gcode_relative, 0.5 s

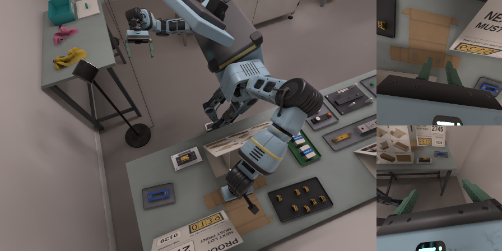R 481 -114 321, 14 86 -49, 95 2 31, 110. L 269 691 167, 0 20 -98, 100 0 0, 34. Base. Camera 416 710 988, -7 -45 -89, -95 30 -8

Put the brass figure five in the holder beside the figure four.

T2 G91 G1 X-69.9 Y36.0 Z-14.8 A-0.4 B0.2 C21.0 S34.2
